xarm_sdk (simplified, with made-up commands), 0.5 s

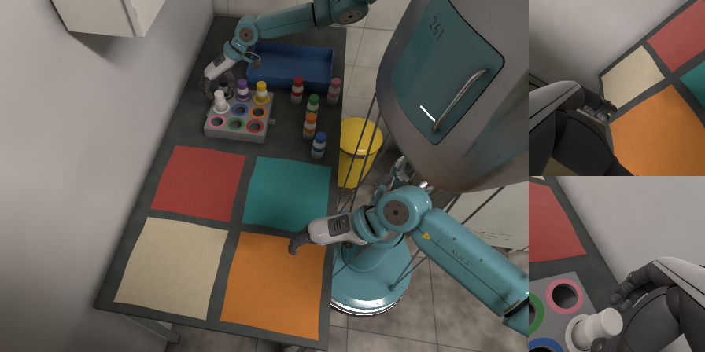R 478 -428 111, 2 0 -100, 100 7 2, 44, tips 15 17 124, 22 76 125, 4 77 125. L 334 170 203, 0 0 -100, -98 19 0, 96, tips 15 12 123, 21 -106 124, 4 -106 125. Base. Camera 506 400 885, -11 -53 -84, -98 21 0
right.set_servo_cartesian([478.1, -428.4, 110.6, 178.9, 0.1, 94.2])
right.set_gripper_position(394)
right.move_thumb(14.8, 17.1, 124.1)
right.move_index(21.6, 76.1, 125.1)
right.move_middle(4.4, 77.0, 125.4)
left.set_servo_cartesian([334.4, 170.3, 202.8, -179.8, 0.2, -100.7])
left.set_gripper_position(850)
left.move_thumb(15.2, 11.9, 123.1)
left.move_index(21.2, -105.6, 124.3)
left.move_middle(4.1, -106.2, 125.3)
base.move(0.0, 0.0, 0.0)

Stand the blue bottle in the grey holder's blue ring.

right.set_servo_cartesian([454.4, -407.9, 151.4, 178.9, 0.0, 94.2])
right.set_gripper_position(399)
right.move_thumb(14.9, 16.9, 124.1)
right.move_index(20.6, 77.1, 125.1)
right.move_middle(4.4, 76.9, 125.3)
left.set_servo_cartesian([334.3, 170.3, 202.8, -179.8, 0.3, -100.7])
base.move(0.1, -0.1, 0.0)
